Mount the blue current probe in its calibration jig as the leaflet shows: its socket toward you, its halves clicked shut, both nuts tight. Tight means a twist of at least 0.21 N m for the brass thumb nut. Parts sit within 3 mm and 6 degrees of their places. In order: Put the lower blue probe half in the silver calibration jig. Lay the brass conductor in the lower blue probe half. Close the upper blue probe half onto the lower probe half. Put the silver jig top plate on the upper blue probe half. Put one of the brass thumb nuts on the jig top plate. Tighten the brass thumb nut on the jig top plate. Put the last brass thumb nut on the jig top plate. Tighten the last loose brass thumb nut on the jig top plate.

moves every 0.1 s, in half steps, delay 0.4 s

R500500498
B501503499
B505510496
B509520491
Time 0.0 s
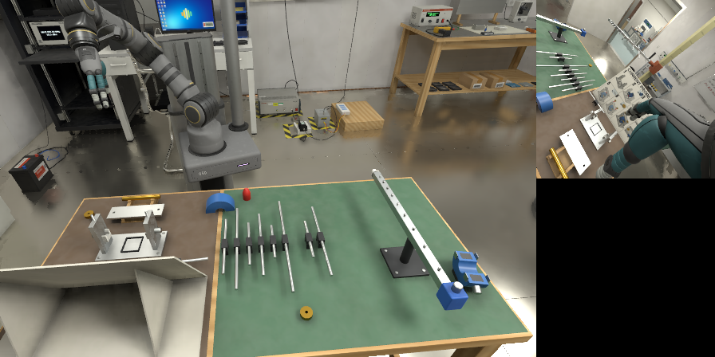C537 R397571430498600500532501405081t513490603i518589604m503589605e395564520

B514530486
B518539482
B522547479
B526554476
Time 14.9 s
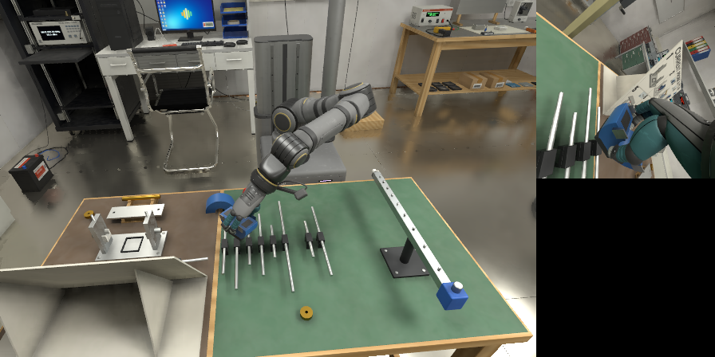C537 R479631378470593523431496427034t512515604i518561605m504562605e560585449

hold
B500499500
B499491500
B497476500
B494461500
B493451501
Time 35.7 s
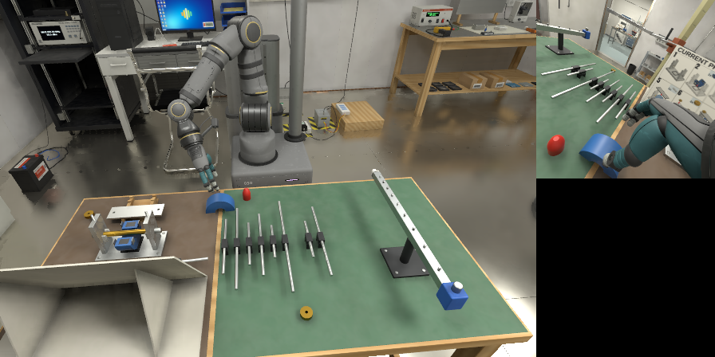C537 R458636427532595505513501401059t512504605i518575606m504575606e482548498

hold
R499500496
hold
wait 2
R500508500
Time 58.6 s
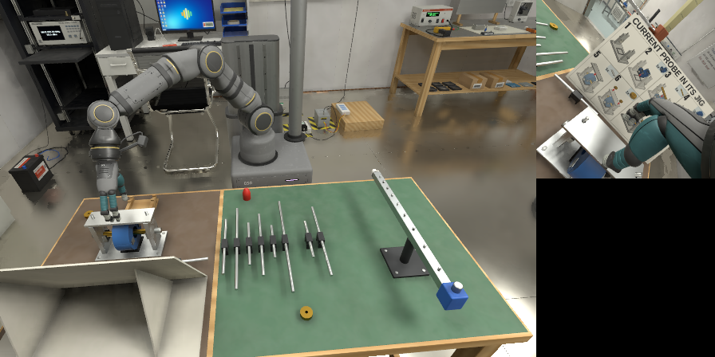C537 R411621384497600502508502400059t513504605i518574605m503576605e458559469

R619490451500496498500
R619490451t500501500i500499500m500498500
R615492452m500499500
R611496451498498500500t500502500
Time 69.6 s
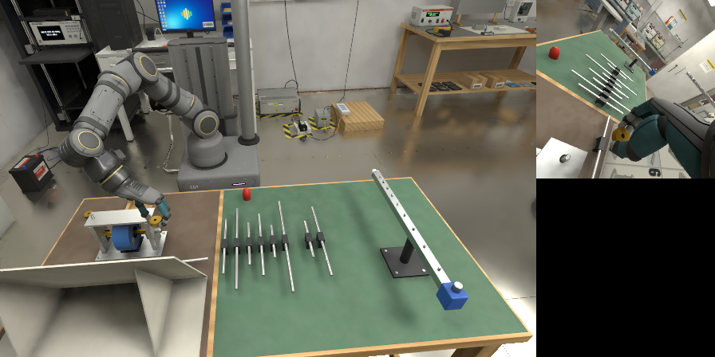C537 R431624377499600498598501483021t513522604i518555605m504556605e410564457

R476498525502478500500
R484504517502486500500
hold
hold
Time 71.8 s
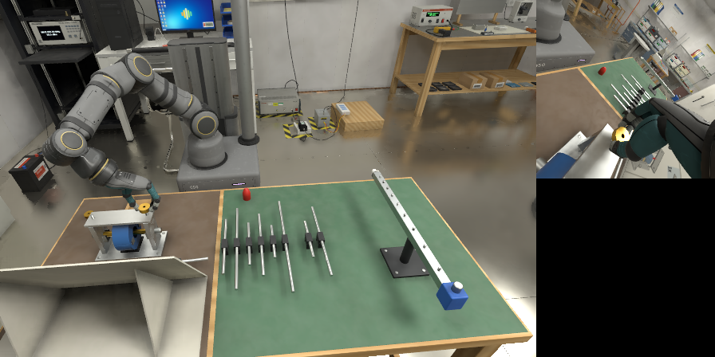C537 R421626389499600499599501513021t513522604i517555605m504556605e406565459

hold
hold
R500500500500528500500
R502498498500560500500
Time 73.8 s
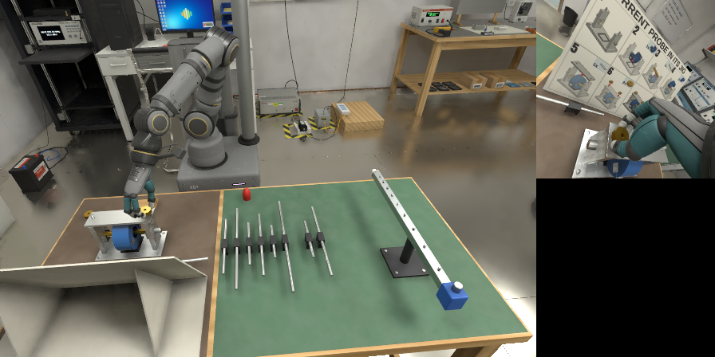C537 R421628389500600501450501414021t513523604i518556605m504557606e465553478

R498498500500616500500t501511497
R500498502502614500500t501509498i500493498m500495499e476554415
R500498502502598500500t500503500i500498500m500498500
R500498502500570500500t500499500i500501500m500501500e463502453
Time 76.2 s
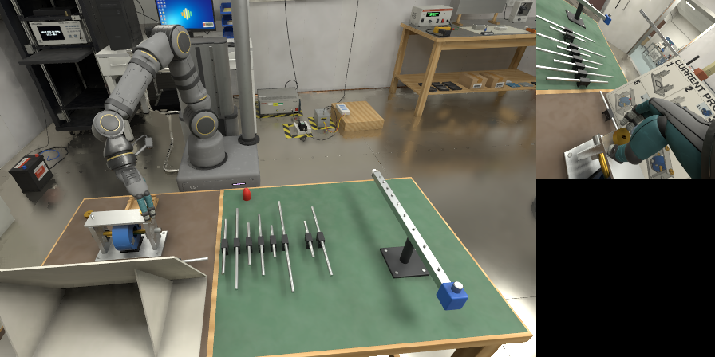C537 R422628389498600500570501429035t513516604i518563605m503563605e427551473

R498498500502450500500t500507499i500495499m500499500e469530466
R500498498502476500500t501520494i499488496m500496498
Rt502526490i499485494m500493497
Rt501523491
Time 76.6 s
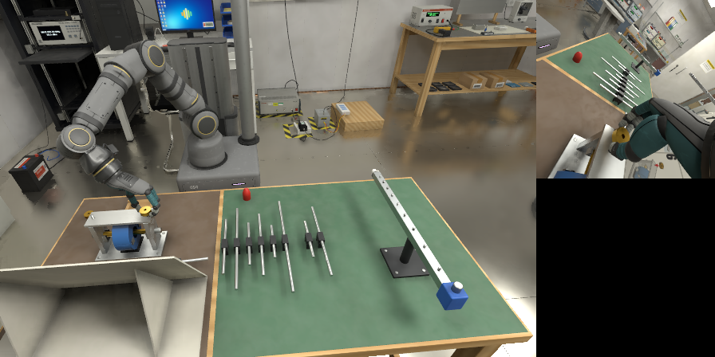C537 R421628389499600498599501485026t513519604i518558605m503558605e415557464

Rt500523491i500485495m501491497
R503496497498504500500t499522492
R503496497498524500500t498521493i499487496m501492498
R502496498500554500500t498518494i499489497m500494498
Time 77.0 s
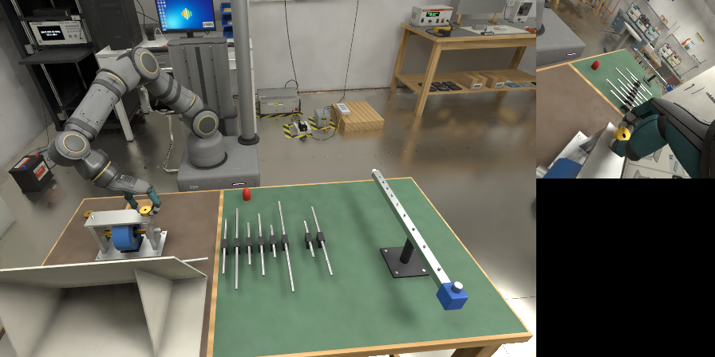C537 R421629389499600499600501501019t516524604i517554604m503556604e411561460

R502496498500586500500t497516495i499492497m500495498
R503496497500610500500t498513496i499493498m500496499
R503496497500624502500t498511497i499495498m500497499
R501496496500628502500t499510498i499496499
R499498496500628500500t500510498i500497499
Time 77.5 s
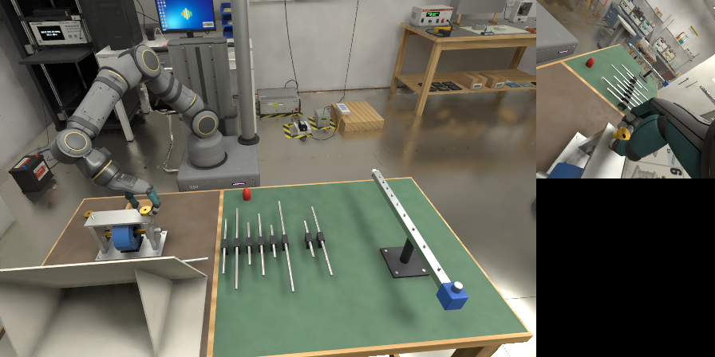C537 R421628389499600499599501488019t515523604i518553605m504556605e412559462

R497498497500626500500t500509498
R497498497500620500500
R497496497500614500500i499495499e599504526
R498494498498614500500t501509497i499493498m501494498
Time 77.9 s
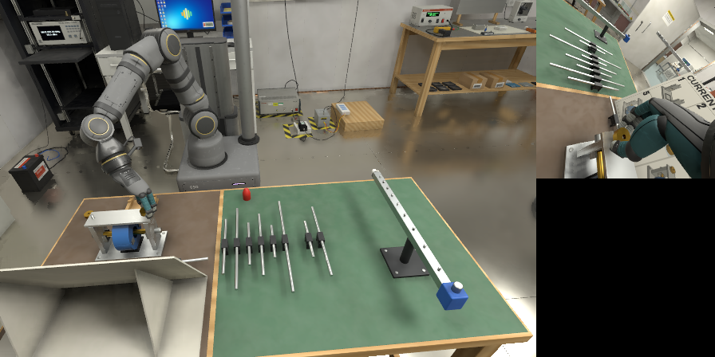C537 R422628389498600500566501425020t512522604i518553605m503556605e428550474

R497496497500620502500t501510497
R497498497502624502500i499492498
R496502499502626500500t500510497i499491497m500493497
R496502501502626500500t500511497m500492497
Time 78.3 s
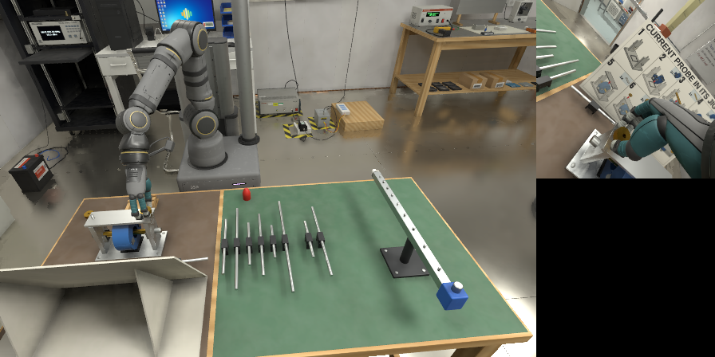C537 R422628389500600502486501401021t513523604i518555605m503558605e451549482

R496502501502628500500
R495500503502628500500t500512496
R497500503502628500500t500513496i499491497
R497500503502614500500t500507499i499495499m500496499
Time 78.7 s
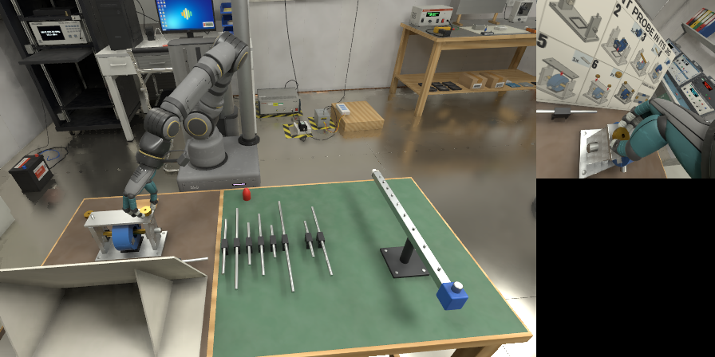C537 R421628388501600501421501439020t514524604i519555605m504558605e482565471

R499500504502592498500t499500500i500501500m500501500
R499500504502546498500t500499500
R501500504502488498500t500499500i500502500m500502500
R503498503500436498500t500499500i500502500m500503500
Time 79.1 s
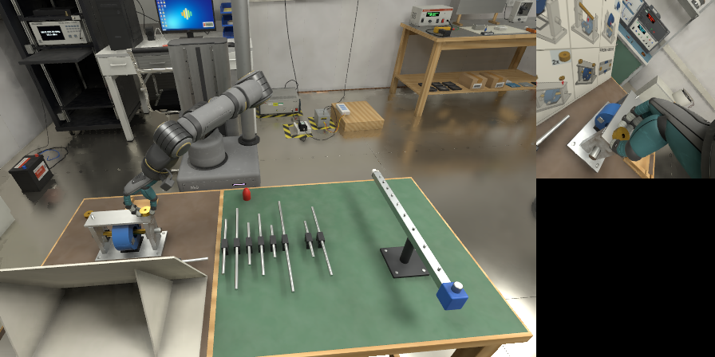C537 R421628388501600501401501514019t514523604i519554605m504557605e487583452

R503496503500400498500t499498500i500503500m500504500
R502496502500382500500t499495500i500506500m500504500
R502496500500372500500t499495500i499506500m500503500
R502496500500372500500t499496500i499504500
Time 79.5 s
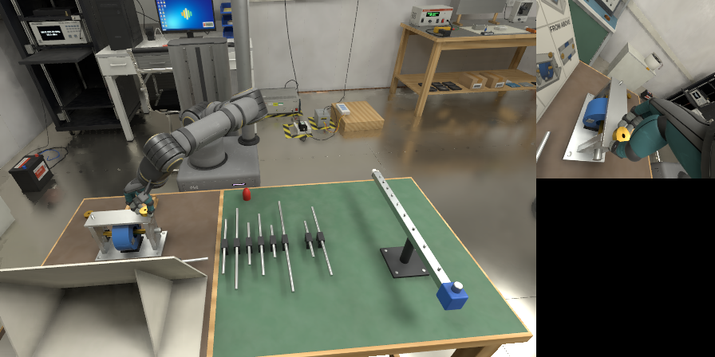C537 R421629389501600501406501534024t515521604i519557605m504558605e487584451

R502498500500372500500
R500498502498374502500
R500498502498376500500
R498502502500380500500
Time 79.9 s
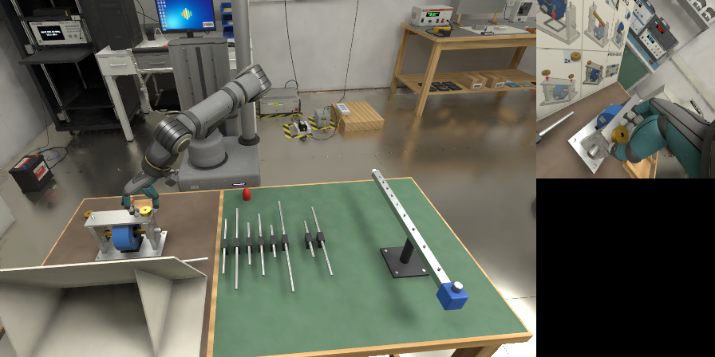C537 R421628389501600502408502462034t514517604i518563605m504563605e483567469

R498510500502386500500
R498510500502388500500
R498504500500384500500
R498498500498378500500
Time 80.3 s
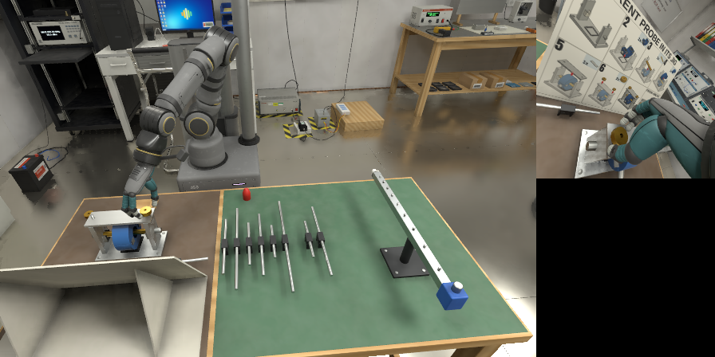C537 R421627389499600501462501407035t513515604i518563605m504563605e452549483

R498496500498374500500
R498496500498372498500t500504500i500497500m500497500
R496498499500372498500t500506500i500495500m500495500e398542434
R496498499500378498500
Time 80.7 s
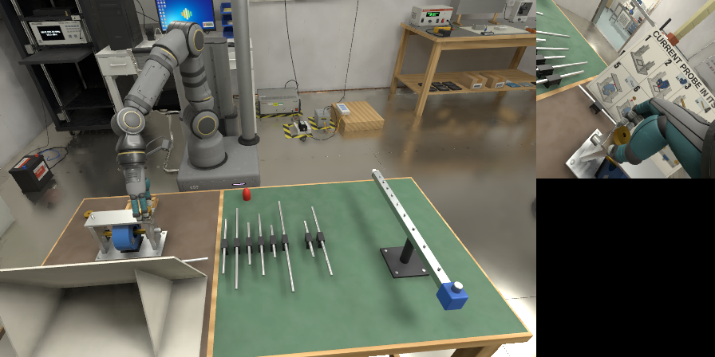C537 R421629389498600502524502403035t513515604i518563605m504563605e439549480

R496498499500400500500t499504500i500496500m500495500
R498498500500432500500t499499500i500496500m500496500
R500496500500490500500t500510498i500495499m500498499
R502496500500544500500t502523492i499487496m500494497
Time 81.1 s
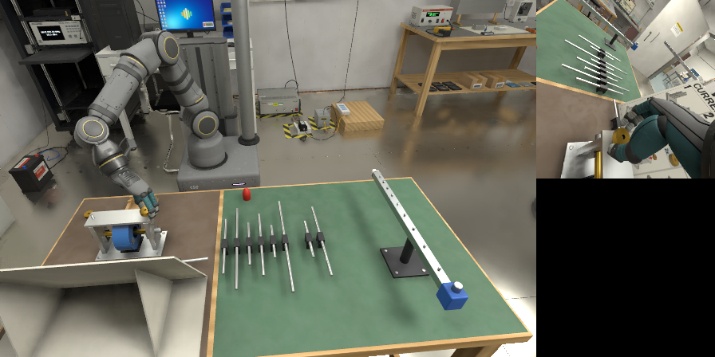C537 R422628389498600499586501450030t513518604i518561605m504561605e422553469

R502496500500590502500t503533486i499482493m500491496
R502498498500614500500t503530488
R503498497500624500500i499482493m501490497
R503498497500628500500t504527489i499484494m501491497
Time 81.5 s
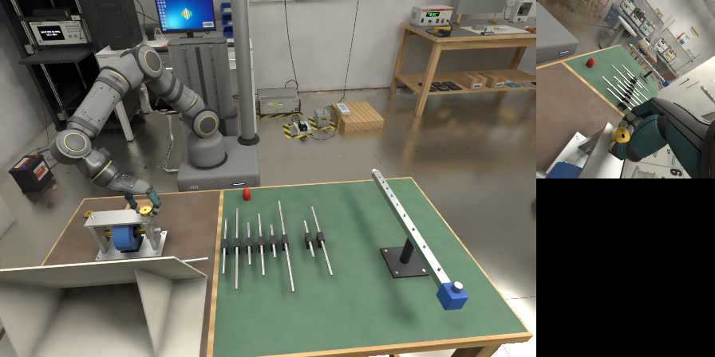C537 R421628389499600499599501489022t513521604i518556605m504557605e415558463

R503498497500628500500t503524491i500487495m501492497
R500498498500626500500t503521493i500489497m500494498
R500498498500620500500t503518495i500491498m500495499e589494540
R500496498500616502500t503514496i499493498e598504522
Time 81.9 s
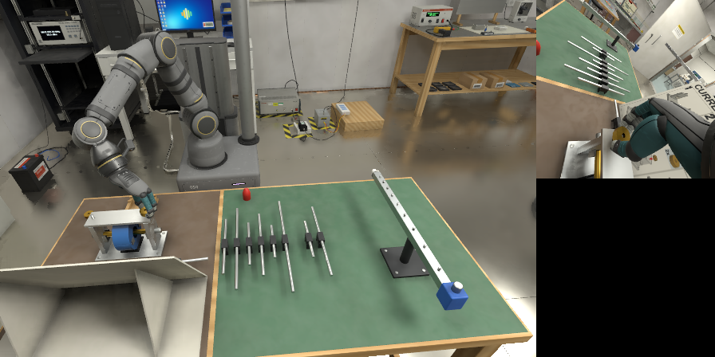C537 R421629389498600500569501428020t512523604i517554604m503556604e429550474

R501494496500616502500t503512497i500493498m501496499e630520496
R501496496500620502500t502508498i500494499
R499500496500624502500i500494498
R498502498500628502500t502508498
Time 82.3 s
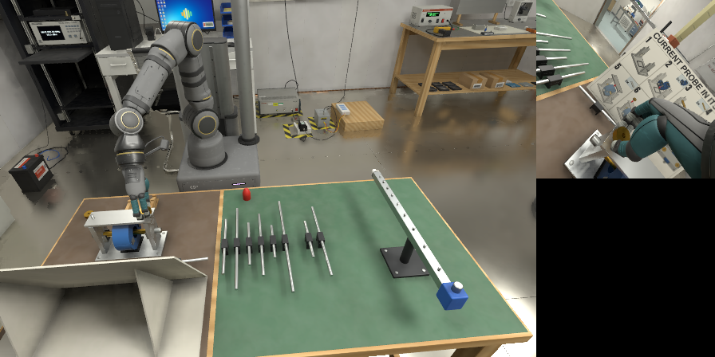C537 R421628389499600502508502400020t512523604i518555605m503557605e442548481

R497502497502628500500
R496502499502628500500t502509498i499493498m500494498
R496502499502628500500t502512497i499491498
R498500500502626502500t501511497i499492498
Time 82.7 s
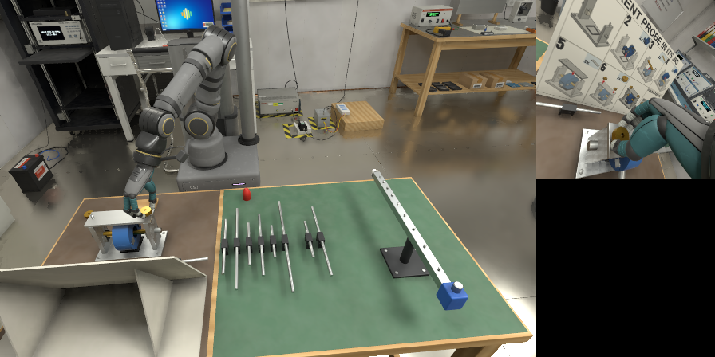C537 R421628389500600502438501422021t513523604i518556605m504558606e468555477

R498500500500608500500t500505499i500497499m500498499
R498502502500584500500t500499500i500501500m500501500
R500500502500550500500t500498500i500501500m500501500
Rt500498500i500502500m500502500
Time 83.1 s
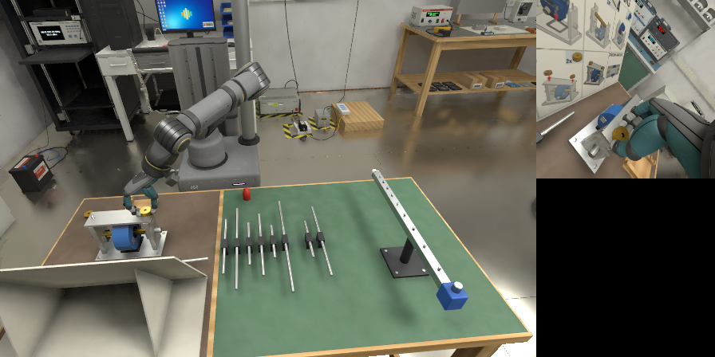C537 R421628389502600502400502491021t514523604i518556605m503557606e487576460

Rt500498500i500502500m500503500
Rt500495500i500504500m500505500
R498500500t500495500i499505500
hold
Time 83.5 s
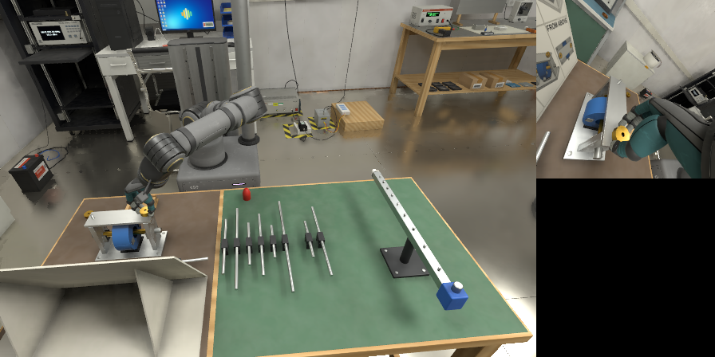C537 R421628389501600501411501546024t513522604i519558605m503558606e484585447

Ri499501500
hold
R496500499t500499500
hold
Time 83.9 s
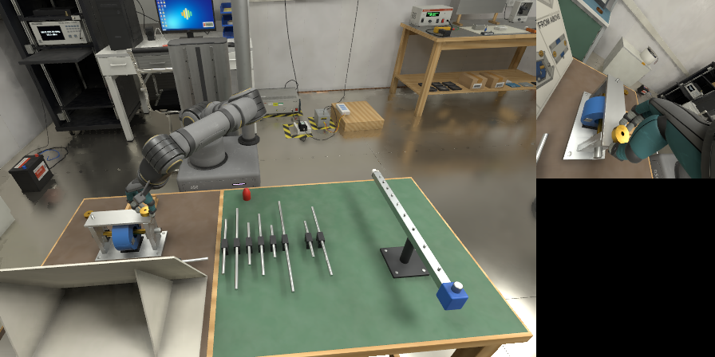C537 R421628389501600501412501548032t513518604i518562605m503563606e484586446

hold
hold
R498498500500472500500
R498498500500440500500
R500498502500406498500
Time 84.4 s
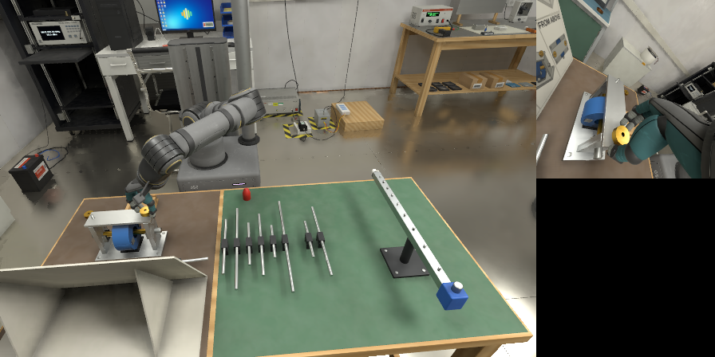C537 R421629389502600501412501548035t513516604i517563605m503564606e484586446

R502498502500388500500
R502498500500378500500
R502500500500374502500
R500500500500374500500
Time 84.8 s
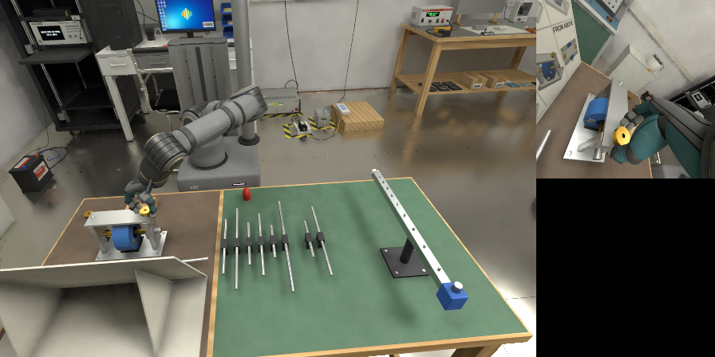C537 R421628389502600501404501527035t513516604i517563605m503564606e487581453

R500500502498376500500
R498498502498378500500
R498500502498382500500
R498506502500388500500
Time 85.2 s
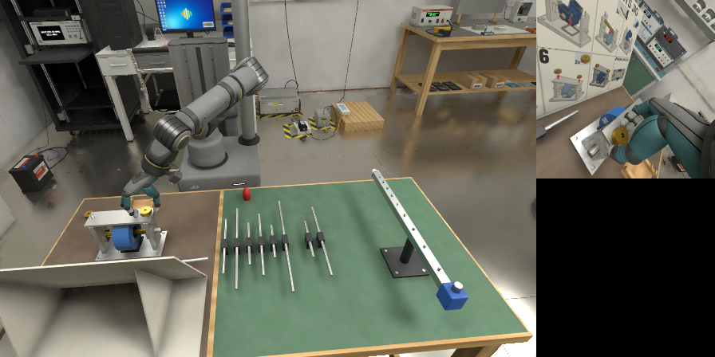C537 R421628389501600502408502461035t513516604i517563605m503564606e484569467

R498510502502392500500
R498506500500390502500
R498498498500384500500
R498496500498378500500
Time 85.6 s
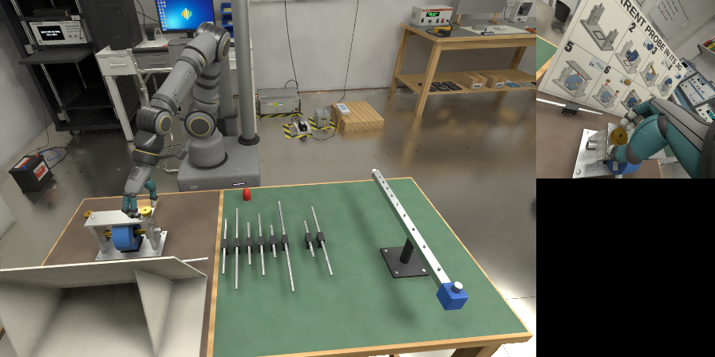C537 R421627389499600501470501405035t513516604i517563605m503564606e448549482

R498496500498374500500
R496496501498372500500t500505500i500495500m500494499
R496498501500372500500
R496498501500384500500i500495500m500494500e417552432
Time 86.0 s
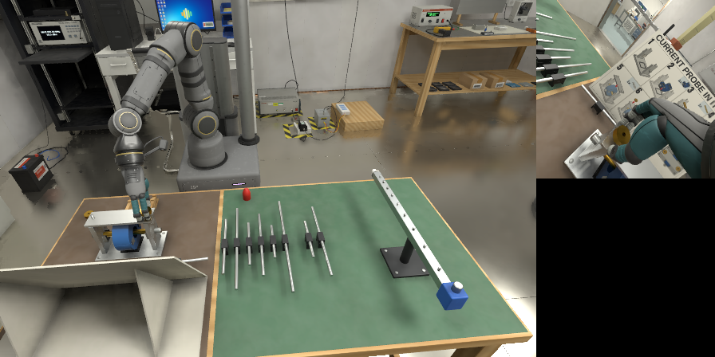C537 R421629389498600501529502404035t513516604i517563605m503564606e437549479

R498498500500406500500t500504500i500495500m500495500
R498498500500450500500
R500498498502508500500t500508499i500495499m500498499
R500498498502560500500t501520493i500487495m500494497
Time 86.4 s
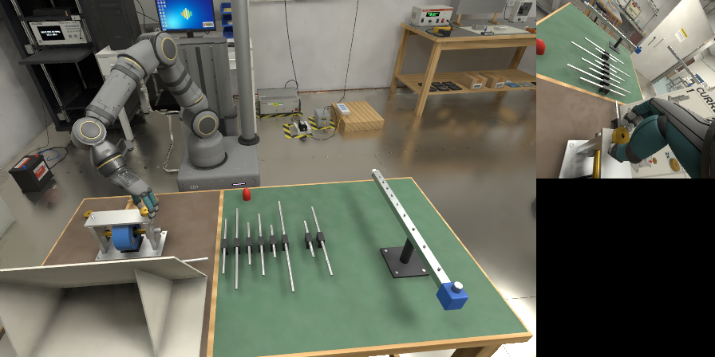C537 R421628389498600499589501455029t513519604i517560605m503560605e421554468

R502498500500598500500t502529488i499482492m501492496
R502498498500618500500t502525490i499485494
R500498498500626500500i499484495m500491497
R500498498500626500500t503523492i500485496
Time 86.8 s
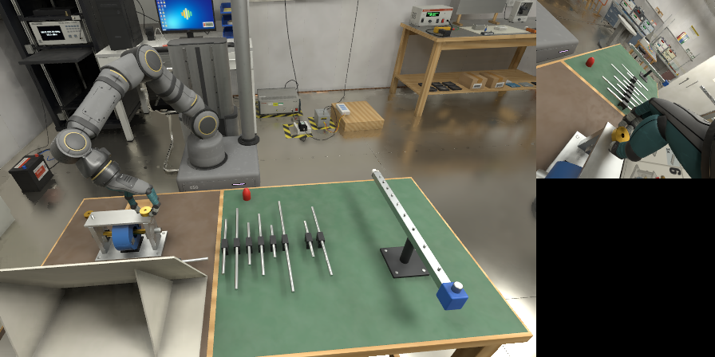C537 R421628389499600499599501486022t513521605i518556605m503556605e415558463

R500498498500626500500t503521493i500487496m500492498
R498500498500624500500t502518494i499488496m501493498
R498498498498618500500t502515496i499490497m501494499e584496535
R498496498498612502500t502512497i499492498m500495499e599506514
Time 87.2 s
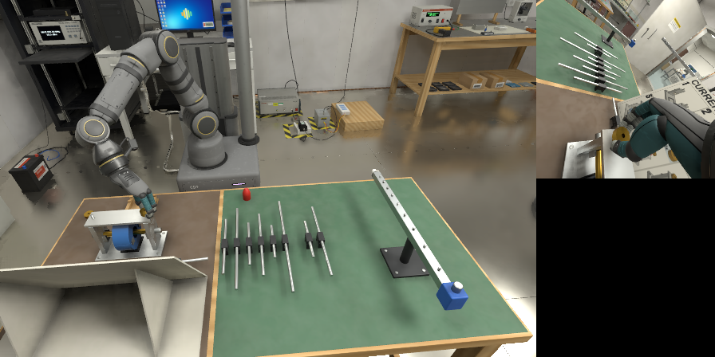C537 R421629389498600500572502430020t512523604i517555604m504556604e426551472

R498496498500614502500t502510497
R498498498502616502500t501508498i499494498m500496498
R497500497502622500500t501506498
R497502497500626500500t500506499i500495498
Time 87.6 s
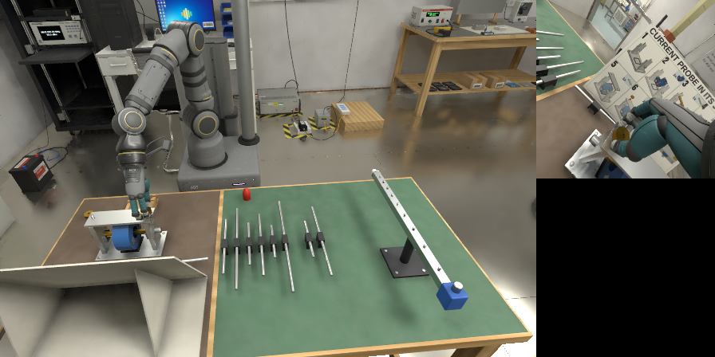C537 R421628389500600501492501400021t513523604i518555605m503557606e447548482

R496502499500628500500t501509498i500493498
R498500500500626500500t501514496i500490497m501494498
R498500500500626500500t502518495i499488497m501493498
R498500500502622500500t501514496i499491497m500495498
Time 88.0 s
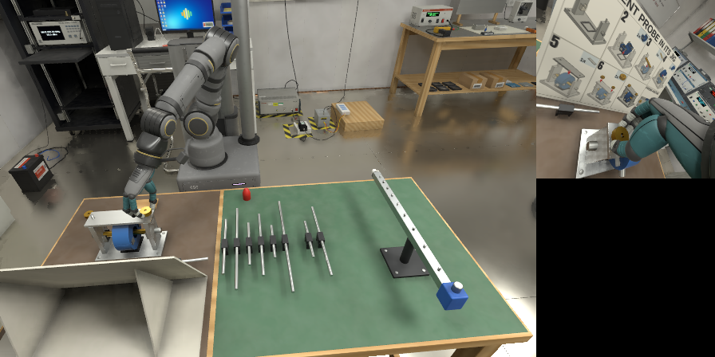C537 R421628389500600502434501424021t513522604i518556605m503557605e469556477

R498502502502604500500t501504499i499497499m500498499
R498502502502572500500t500499500i500501500m500501500
R500500502500516500500t500498500i500502500m500501500
R500498500500460500500t500498500i500502500m500502500
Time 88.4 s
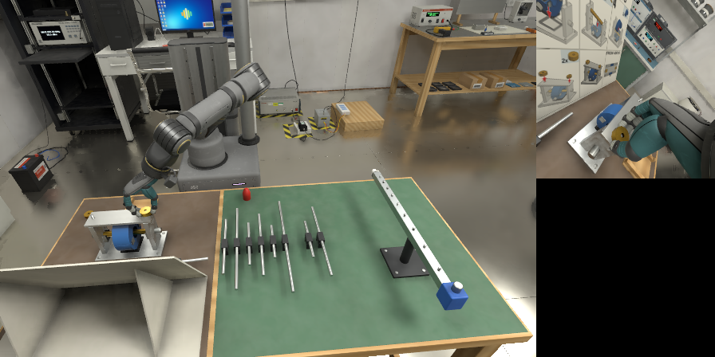C537 R421628389502600501400502505020t513523604i518555605m504556605e487580455

R502498500498414498500t500498500i500503500m500503500
R502498500500388500500t500495500i500505500m500505500
R502498500500376500500i500505500
R502498500500372502500m500503500
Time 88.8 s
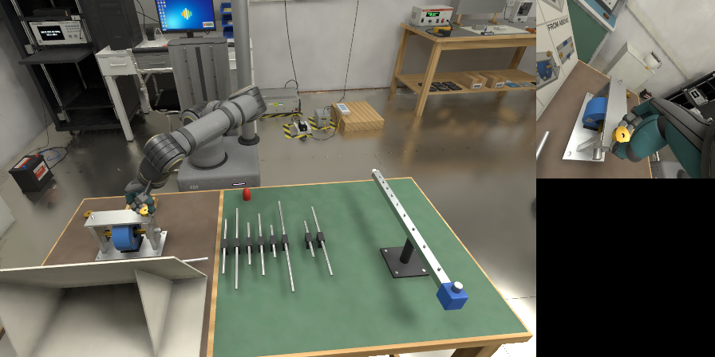C537 R421629389501600501408501539024t513520604i518557605m503558605e485583450

R500498500500372500500
R500498502498374500500
R500498502498380500500
R500502502500386500500
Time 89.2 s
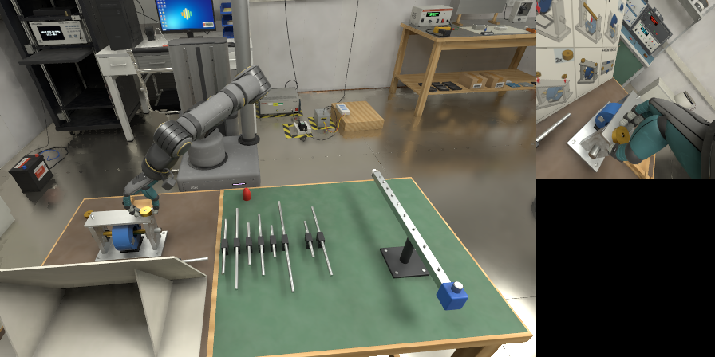C537 R421628389501600502402501481032t513517604i518561605m503562605e486573463

R498508502502390500500
R498510502502394500500
R498506500500392500500
R498498500498384500500
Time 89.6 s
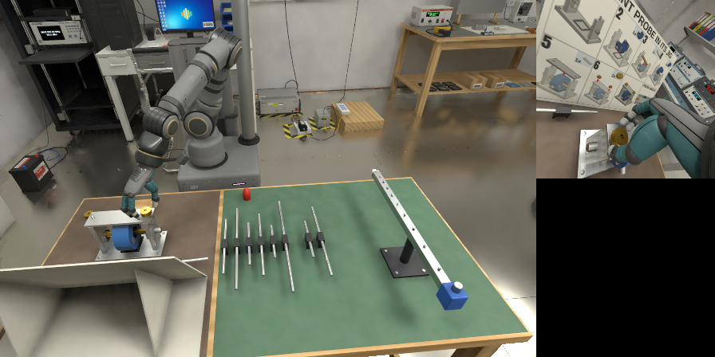C537 R421627389499600501452501412035t513515604i518563605m503563605e455550482

R496496499498378500500
R496496499498374500500
R496498499500372500500t500504500i500496500m500496500
R496498501500372500500t500505500m500495500
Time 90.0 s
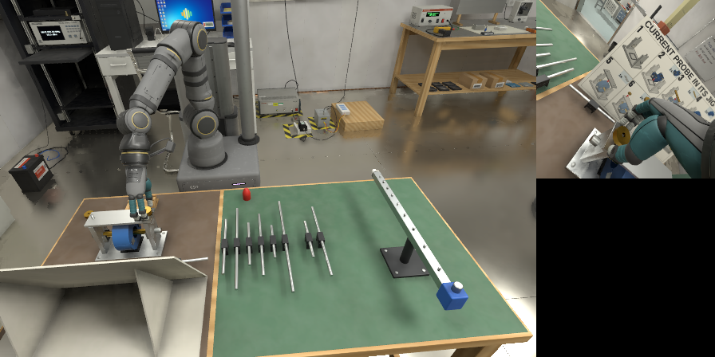C537 R421629389498600502509502400035t513515604i518563605m503563605e441548481

R496498501500382498500i500496500m500495500
R496500501500404498500t500504500i500496500m500495500
R498500500500434500500t500503500i500496500
R500500500500464500500i500498500m500499500
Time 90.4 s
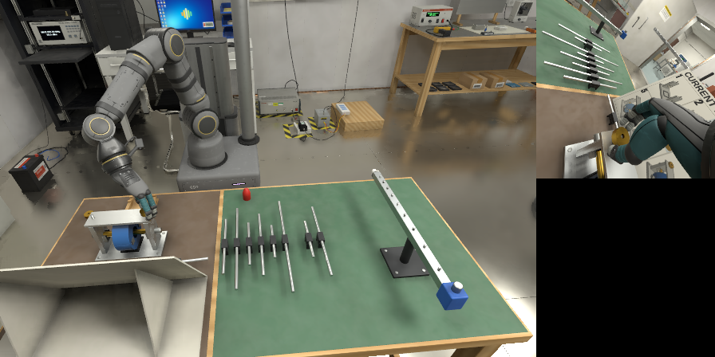C537 R421629388498600499577501436034t513516604i518562605m503563605e425552471

Rt501518495i499489497m500495498
Rt503531487i499481493m500490496
Rt503531486m501489495
Rt502526490i499483494m501489496
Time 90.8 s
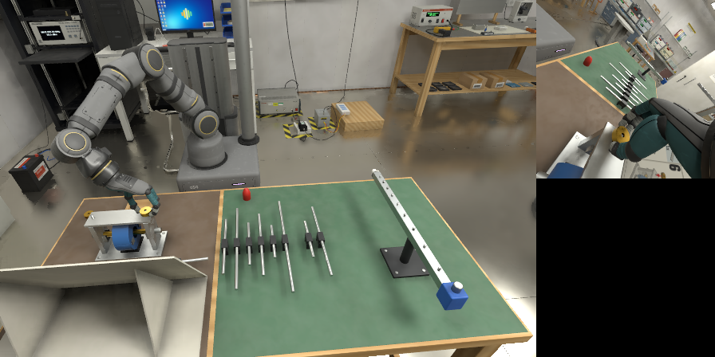C537 R421629389499600498600501495024t513520604i518557605m503557605e414560460

R502498498500512500500t502520493i499487496m501491497
R502498500500538500500t501519494m500492498
R500498500500570500500t501515496i499492498m500494499
R500498500500598500500t500509498i499496499m500496499
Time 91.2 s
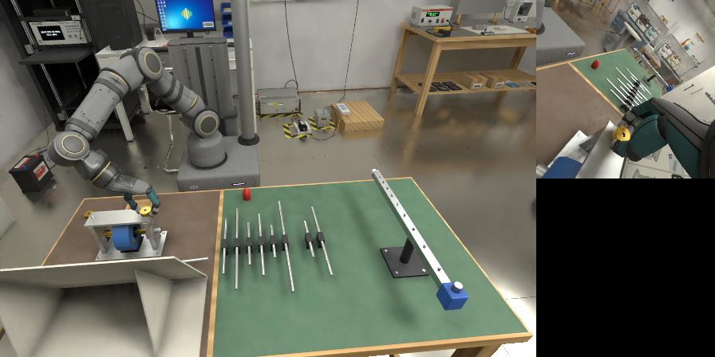C537 R421629389499600498600501501019t513524604i519555605m503556605e413561459

R502500498500616500500t501507499i499497500m501497499
R500500498502624500500t501506499
R500500498502626500500i499497499
R500500498500626500500i499497499m500497499
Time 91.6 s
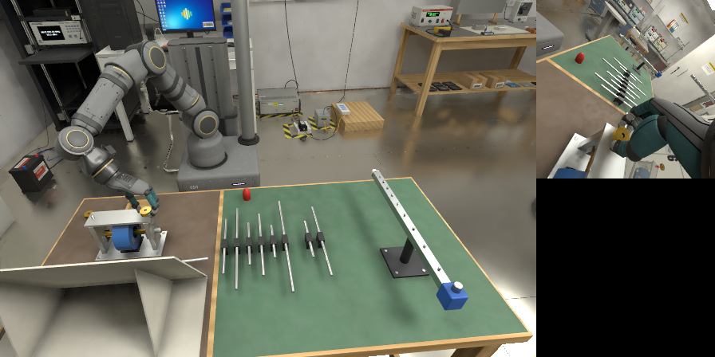C537 R421629389499600499596501473020t512522604i519555605m503556606e416557463

R498500498500624502500t501505499i499498499
R498498498500616502500t502506499e582496539
R498498498500610500500t502507498i499495498m500495498e588504517
R498496498498608500500t501509497i499493498
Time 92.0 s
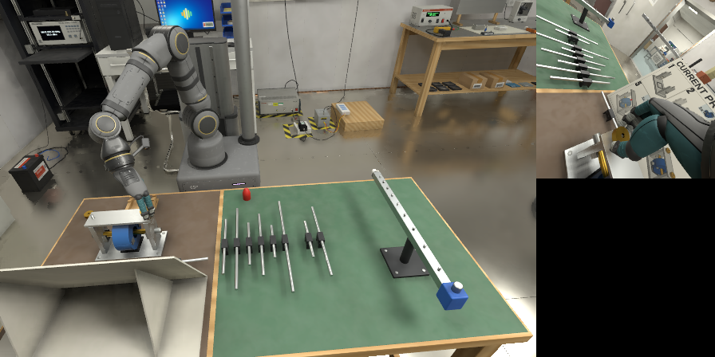C537 R421629389499600501540502409022t512522605i518556605m504556606e435549477

R501496496500610502500t500510497i499492498m500494498e648538471
R498498498500616502500t500513497i500490498
R498502498502622500500i500491498
R496502499500626500500t501511497i500493498
